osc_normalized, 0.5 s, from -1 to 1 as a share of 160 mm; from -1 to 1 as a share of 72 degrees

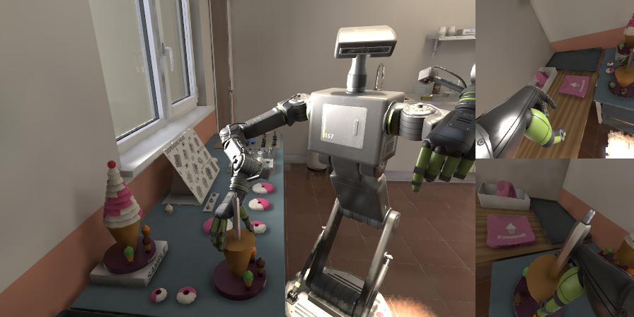R 594 -44 144, 6 33 -94, 100 -7 4, 96, tips 16 -14 122, 22 105 124, 5 102 126, -12 99 121, -28 99 105. L 471 354 413, -1 -18 -98, -100 7 0, 27, tips 15 -18 124, 15 -76 125, 6 -43 74, -10 -41 66, -22 -39 60. Base. Camera 1046 465 648, -64 -69 -35, -72 69 -4

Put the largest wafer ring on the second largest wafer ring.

[-0.002, -0.001, 0.013, 0.000, 0.000, 0.000, -1.00, 0.013, -0.122, -0.036, 0.009, 0.084, -0.028, 0.001, 0.046, -0.005, 0.000, 0.020, 0.000, 0.000, 0.013, -0.011, 0.002, 0.000, -0.001, 0.000, 0.000, 0.000, 0.44, 0.000, 0.000, 0.000, 0.000, 0.000, 0.000, 0.000, 0.000, 0.000, 0.000, 0.000, 0.000, 0.000, 0.000, 0.000, 0.000, 0.000, 0.000]
